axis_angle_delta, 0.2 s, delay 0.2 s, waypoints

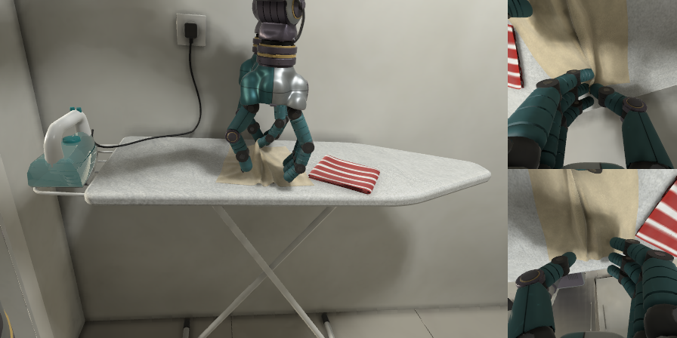R 523 515 931, 2 0 -100, 99 -16 2, 75, tips 0 -53 232, 37 50 235, 0 51 235, -37 50 234. L 534 721 929, 2 -1 -100, -92 38 -2, 0, tips 0 9 229, 37 -8 233, 0 -18 236, -37 -8 233. Camera 392 -201 1262, 12 89 -43, 99 -10 7

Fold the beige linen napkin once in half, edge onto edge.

right position: -0.4 0.1 -1.4; rotation: 0.01 0.98 0.18 0.8; gripper: 7.6; thumb: 0.0 0.0 0.0; index: 0.0 0.1 -0.1; middle: 0.0 0.0 0.0; ring: 0.0 0.0 0.0
left position: 0.0 0.0 -0.1; gripper: 0.0; thumb: 0.0 -0.5 -0.2; index: 0.0 0.1 0.0; middle: 0.0 1.0 -0.4; ring: 0.0 0.0 0.0
